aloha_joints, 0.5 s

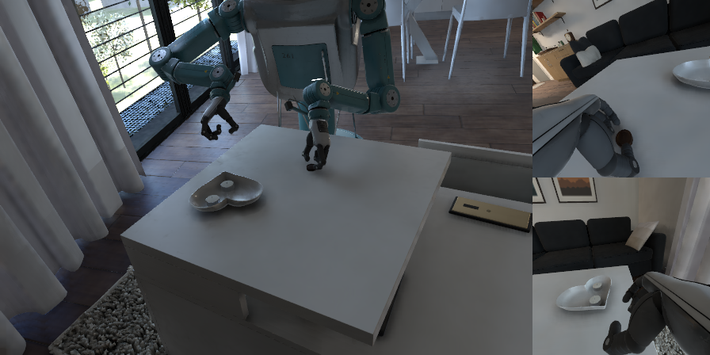R joints 81 53 -81 130 6 -72 139, 620 -147 627, 43 56 -71, 80 -61 0, 24, tips 17 20 107, 17 74 108, 6 44 75. L joints 44 13 -37 113 -12 -90 82, 617 114 540, 23 -29 -93, -78 -62 0, 24, tips 16 -20 106, 17 -74 108, 6 -44 74. Torso joints 5. Camera 1619 367 1157, -79 -31 -53, -30 95 -12
[0.760, 0.234, -0.652, 1.981, -0.215, -1.571, 1.440, 0.25, 0.016, -0.020, 0.106, 0.017, -0.074, 0.108, 0.006, -0.044, 0.074, 1.421, 0.927, -1.411, 2.268, 0.104, -1.260, 2.424, 0.25, 0.017, 0.020, 0.107, 0.017, 0.074, 0.108, 0.006, 0.044, 0.075, 0.005]

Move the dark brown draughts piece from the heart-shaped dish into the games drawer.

[0.747, 0.229, -0.657, 1.948, -0.233, -1.538, 1.458, 0.25, 0.017, -0.020, 0.107, 0.017, -0.074, 0.108, 0.006, -0.044, 0.074, 1.421, 0.928, -1.412, 2.269, 0.103, -1.260, 2.424, 0.25, 0.017, 0.019, 0.107, 0.017, 0.074, 0.108, 0.006, 0.044, 0.075, 0.005]
